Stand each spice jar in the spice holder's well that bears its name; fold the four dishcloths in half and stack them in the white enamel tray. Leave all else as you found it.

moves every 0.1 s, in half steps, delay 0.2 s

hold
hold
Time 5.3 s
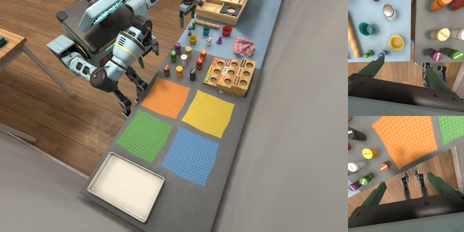C563 R456679427500600500438500422110e408658377 L512689524500600500438500422110e479661588

Le503506498
hold
Le506516498
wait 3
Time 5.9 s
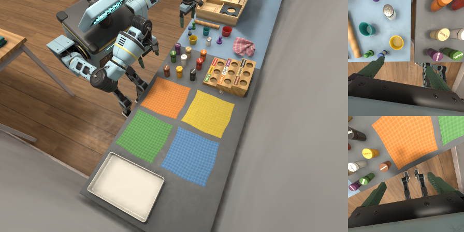C563 R456679427500600500438500422110e408658377 L512689524500600500438500422110e480663588

Le506506498
hold
hold
hold
Le503504500
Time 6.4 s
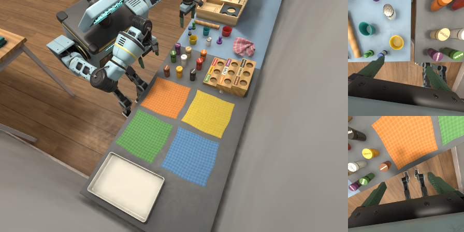C563 R456679427500600500438500422110e408658377 L512689524500600500438500422110e481664587

hold
hold
Le501502502
Le503504500
hold
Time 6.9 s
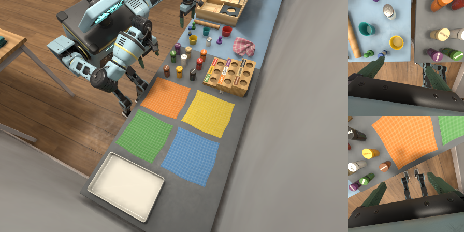C563 R456679427500600500438500422110e408658377 L512689524500600500438500422110e481665587

Le501502502
Le501502502
Le501502502
Le501502502
Le501502502
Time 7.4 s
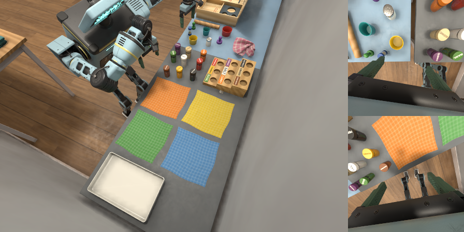C563 R456679427500600500438500422110e408658377 L512689524500600500438500422110e481666587

Le501502502
Le501502502
Le501502502
Le501502502
Le501500502
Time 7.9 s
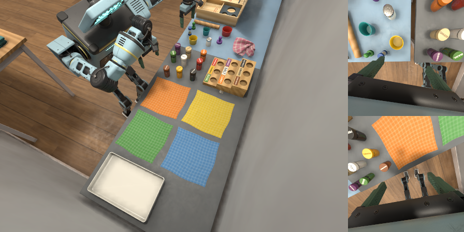C563 R456679427500600500438500422110e408658377 L512689524500600500438500422110e481666587

Le501500502
Le501502502
Le500502500
Le501502502
hold
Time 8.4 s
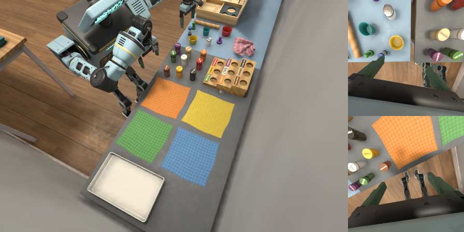C563 R456679427500600500438500422110e408658377 L512689524500600500438500422110e481666587

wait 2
L500500500
hold
L500502503
L500502503499500498500
L500502503497500500500
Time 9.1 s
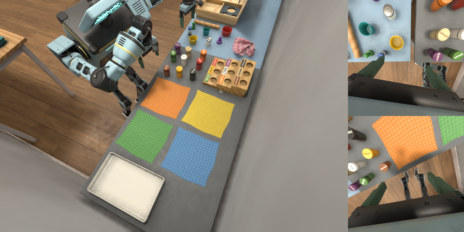C563 R456679427500600500438500422110e408658377 L512689524500600500438500422110e481666587

L500504503
L498506504497500500500
L498506504
L498506504497500500500
L497508502494500499500
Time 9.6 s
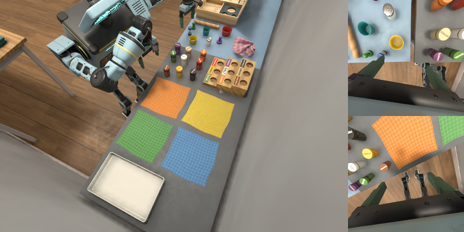C563 R456679427500600500438500422110e408658377 L512690525500600498438499422110e480668588

L496510501494500499500
L497510500494500499500e495512506
L496512498496502501500
L495512494494504502500
L494512492493504500500
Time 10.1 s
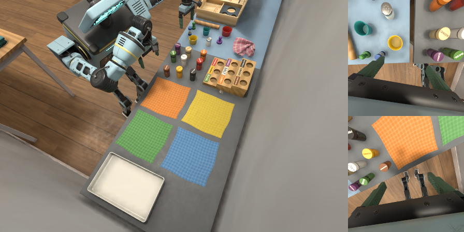C563 R456679427500600500438500422110e408658377 L511693525501600493438496422110e478670590

L495514489492504499500
L494514485492506499500
L493514480491506501500
L491514477491508501500
L491514474490510500500
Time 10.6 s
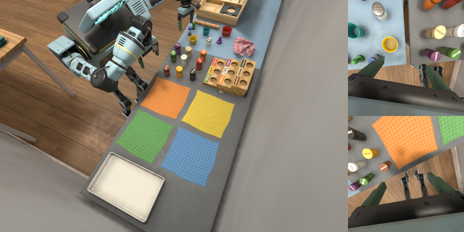C563 R456679427500600500438500422110e409658377 L509696522501599487434490426110e476673592

L491512470490510500500
L490510465490510500500
L487508462492512499500
L487508458490514497500
L486506456490516497500
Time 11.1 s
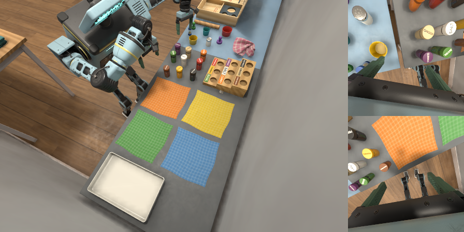C563 R456679427500600500438500422110e409658377 L506700513499597477427484434110e477673591

L486502456490516497500e513486488
L483500453492518496500
L482498451492518496500
L480496452492518496500
L482494454494518495500
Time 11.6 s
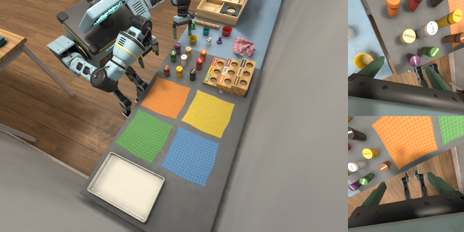C563 R456679427500600500438500422110e408658377 L503701501498596471417482446110e480670588

L480494455495518494500
L480492458495518494500
L480492458495518494500
L479490461497516492500
L480490465499516491500
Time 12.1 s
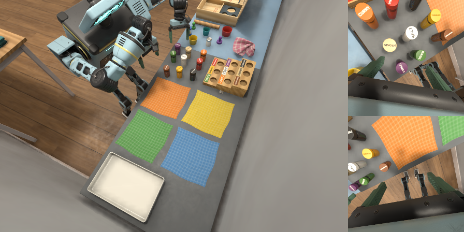C563 R456679427500600500438500422110e408658377 L497699488498594466408485464110e486662581

L481490467499516491500
L481490470499514491500
L483490473500514493500
L484492477500512493500
L486494481500512493500
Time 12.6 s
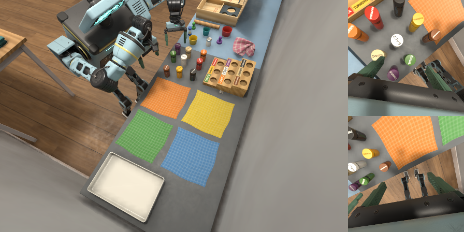C563 R456679427500600500438500422110e408658377 L492696480501594466403492476110e489657576

L487494482500510493500
L489494485499508496500
L489494488499508496500
L491496491502506496500
L494498492502504496500
